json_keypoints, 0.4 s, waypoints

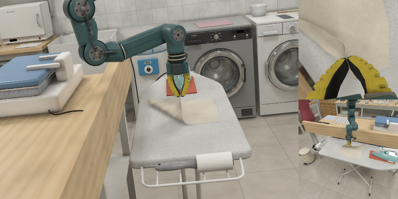R 218 32 960, 0 0 -100, 100 -7 0, 0. Base. Camera 210 -1580 1454, -7 95 -30, 99 3 -12
{"arm": {"points": [217.8, 31.7, 1080.0, 207.6, 32.3, 960.0, 227.7, 30.9, 960.0]}, "base": [0.0, 0.0, 0.000]}

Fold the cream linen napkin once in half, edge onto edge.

{"arm": {"points": [269.0, 6.6, 1055.6, 259.4, 10.0, 935.6, 278.2, 3.1, 935.6]}, "base": [0.2, 0.0, 0.000]}
